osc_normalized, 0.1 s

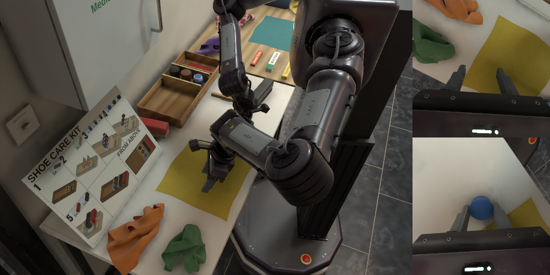R 258 2 779, 0 0 -100, -54 84 0, 44. L 353 265 894, 34 4 -94, 10 -99 0, 59. Base. Camera 280 893 1781, 8 -67 -74, -99 -12 0

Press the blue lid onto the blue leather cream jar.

[-0.001, -0.006, 0.036, 0.000, 0.000, 0.000, 0.38, 0.000, 0.000, 0.000, 0.000, 0.000, 0.000, -0.07, 0.000, 0.000, 0.000]
